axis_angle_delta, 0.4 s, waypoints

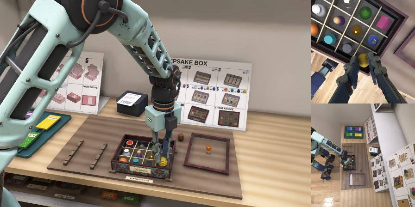R 473 -183 90, 0 0 -100, 82 -57 0, 22. Base. Camera -121 -385 626, 82 31 -48, 36 -93 2

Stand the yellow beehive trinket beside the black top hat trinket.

position: 0.0 0.0 -1.7; rotation: -0.05 -0.05 1.00 0.7; gripper: 1.6
base: 0.0 0.0 0.0
